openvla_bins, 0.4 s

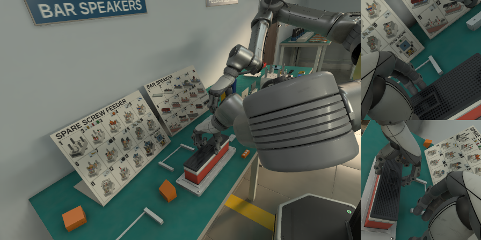R 177 -42 823, 11 87 49, -88 31 -35, 34, tips 14 26 134, 26 75 136, 7 75 135, -11 43 72. L 108 108 746, 10 86 49, 77 25 -59, 58, tips 12 -14 134, 26 -87 136, 7 -88 136, -11 -44 67. Base. Camera 565, -11 -87 -49

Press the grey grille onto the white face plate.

128 128 128 128 128 128 83 128 128 128 128 128 128 128 128 128 128 128 128 128 128 127 128 128 128 150 128 132 128 128 125 128 128 126 128 128 128 128 128 128 128
